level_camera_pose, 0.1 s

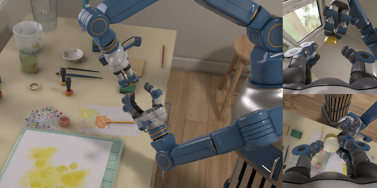R -1 859 1165, 46 88 12, 15 6 -99, 28, tips 0 -25 116, 15 26 117, -16 26 117. L 36 920 1141, -47 -66 58, 74 -66 -14, 50, tips 0 37 115, 15 -35 117, -15 -36 118. Camera 1142, 3 63 78, 100 -5 0
R500715541546588512515506401028t500500500i500500500m500500500 L509730535453434558574434486050t500500500i500500500m500500500

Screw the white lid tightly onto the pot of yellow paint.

R500715541538592514532501405013t500511495i497490496m503491497 L509730535453435559581441501050m500499500
